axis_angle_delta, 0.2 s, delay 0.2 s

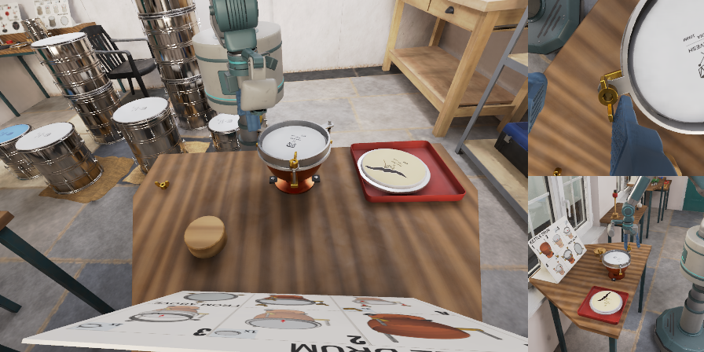R 525 58 160, 0 0 -100, 94 34 0, 65. Base. Camera 1077 107 476, -75 -5 -66, 2 99 -10

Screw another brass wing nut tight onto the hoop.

position: -2.9 -2.5 0.0; rotation: -0.77 0.21 -0.60 0.1
base: 0.0 0.0 0.0
